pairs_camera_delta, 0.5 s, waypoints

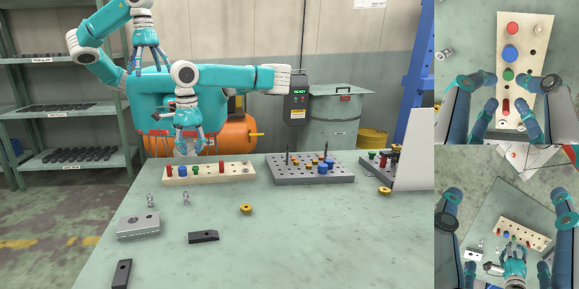R -221 -241 845, 4 93 36, 97 4 -22, 126, tips 0 -73 123, 72 0 123, 0 72 123, -72 0 123. L -77 11 762, 5 93 37, -80 -19 58, 35, tips 0 24 123, 24 0 123, 0 -24 123, -24 0 123. Base. Camera 395, -4 -93 -36

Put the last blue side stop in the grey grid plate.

R: position x=+0 y=+0 z=+0 rotation rx=-0.1 ry=+0.0 rz=+0.0 | L: position x=-29 y=+40 z=+17 rotation rx=-0.1 ry=+0.4 rz=+0.4 grip=+1 thumb thumb_x=+0 thumb_y=+0 thumb_z=+0 index index_x=+0 index_y=+0 index_z=+0 middle middle_x=+0 middle_y=+1 middle_z=+0 ring ring_x=+0 ring_y=+0 ring_z=+0 | base forward=+0 left=+0 turn_left=+0.0
